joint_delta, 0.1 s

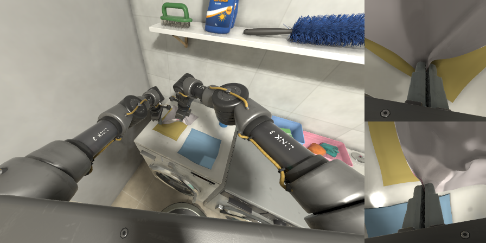R joints 85 -18 -113 32 -65 14 74, 634 57 421, 11 11 -99, 94 -32 7, 3. L joints 75 -1 -141 18 -48 43 42, 679 216 323, 0 -9 -100, -100 2 0, 3. Torso joints 866. Base. Head 5 50. Camera 127 7 1008, 64 6 -77, 9 -100 0

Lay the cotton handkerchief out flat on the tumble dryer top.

R500501501501500500500502 L502501504501496497496502 B500500500
